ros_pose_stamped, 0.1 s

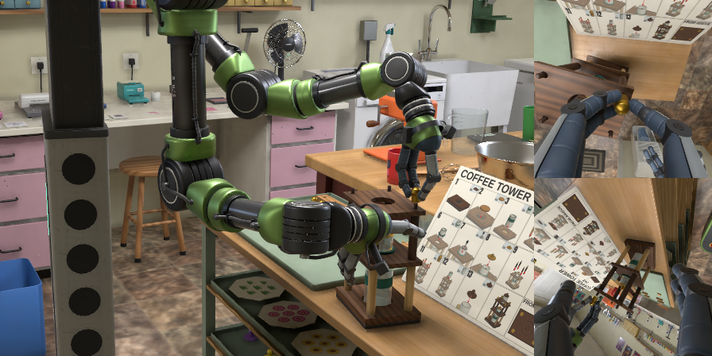R 379 -442 226, 57 54 -62, -81 22 -55, 126, tips 0 -75 146, 12 74 147, -12 74 147. L 525 -283 283, 0 0 -100, 17 -99 0, 10, tips 0 15 145, 12 -10 146, -12 -13 146. Base. Camera -198 -1606 725, 28 92 -27, 96 -29 2
right_pose: {position: {x: 0.3789, y: -0.4422, z: 0.2255}, orientation: {x: -0.625, y: 0.649, z: -0.005, w: 0.434}}
right_gripper: {position: 0.1261}
right_thumb: {thumb_x: 0.0000, thumb_y: -0.0749, thumb_z: 0.1456}
right_index: {index_x: 0.0115, index_y: 0.0736, index_z: 0.1467}
right_middle: {middle_x: -0.0115, middle_y: 0.0736, middle_z: 0.1467}
left_pose: {position: {x: 0.5247, y: -0.2826, z: 0.2828}, orientation: {x: -0.996, y: -0.084, z: 0.001, w: 0.002}}
left_gripper: {position: 0.0098}
left_thumb: {thumb_x: 0.0000, thumb_y: 0.0153, thumb_z: 0.1446}
left_index: {index_x: 0.0115, index_y: -0.0104, index_z: 0.1459}
left_middle: {middle_x: -0.0115, middle_y: -0.0129, middle_z: 0.1459}
base: {forward: 0.0000, left: 0.0000, turn_left: 0.000}

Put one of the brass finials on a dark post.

right_pose: {position: {x: 0.3789, y: -0.4420, z: 0.2256}, orientation: {x: -0.625, y: 0.649, z: -0.005, w: 0.433}}
left_pose: {position: {x: 0.5251, y: -0.2835, z: 0.2825}, orientation: {x: -0.996, y: -0.085, z: 0.001, w: 0.002}}
left_gripper: {position: 0.0000}
left_thumb: {thumb_x: 0.0000, thumb_y: 0.0088, thumb_z: 0.1424}
left_index: {index_x: 0.0115, index_y: -0.0053, index_z: 0.1439}
left_middle: {middle_x: -0.0115, middle_y: -0.0050, middle_z: 0.1429}
